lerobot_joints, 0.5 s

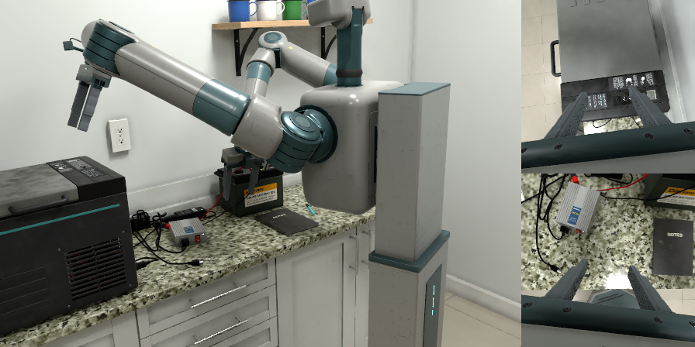R joints 116 8 -120 131 -99 70 -34, 463 -40 197, 31 -14 -94, -42 -91 0, 80. L joints 125 30 -115 76 -84 102 -70, 705 344 468, 12 41 -90, 96 -28 0, 80. Torso joints 706. Base. Camera -494 1108 694, 58 -77 -28, -80 -59 -4
{"right_j1.pos": 116.1, "right_j2.pos": 7.6, "right_j3.pos": -119.7, "right_j4.pos": 130.7, "right_j5.pos": -98.8, "right_j6.pos": 70.4, "right_j7.pos": -34.0, "right_grip.pos": 62, "left_j1.pos": 125.3, "left_j2.pos": 30.3, "left_j3.pos": -114.5, "left_j4.pos": 75.9, "left_j5.pos": -83.6, "left_j6.pos": 102.3, "left_j7.pos": -69.8, "left_grip.pos": 62, "t1.pos": 705.9, "forward.pos": 0.0, "left.pos": 0.0, "turn_left.pos": 0.0}

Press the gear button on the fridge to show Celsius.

{"done": true}
